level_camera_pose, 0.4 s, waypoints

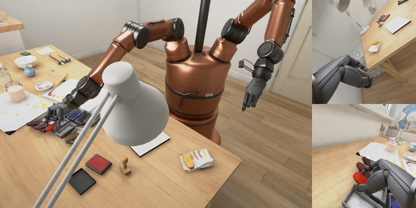R -392 563 618, -26 78 -56, -91 0 42, 22, tips 12 15 104, 13 63 105, 5 37 62, -8 34 55. L 352 460 641, -8 100 -5, 49 8 87, 9, tips 12 -24 105, 13 -55 106, 5 -36 62, -8 -34 55. Camera 594, 2 58 81, 100 -3 0
R402641405474578444409500542022t500500500i500500500m500500500r500500500 L588615410492600495549508587009t500500500i500500500m500500500r500500500

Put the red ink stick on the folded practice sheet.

R402641404474578444409500542022r500500499 Li500501499
